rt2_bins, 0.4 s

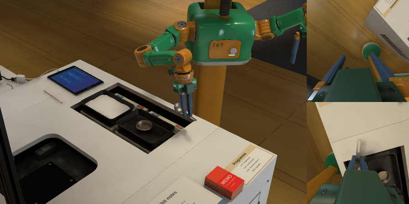R 398 -185 82, 16 10 -98, 40 -92 -3, 13. L 346 252 277, 0 0 -100, 0 -100 0, 80. Camera 1636 -382 953, -83 4 -55, 5 100 0

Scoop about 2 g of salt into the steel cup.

0 109 82 136 150 108 84 229 128 128 128 128 128 128 0
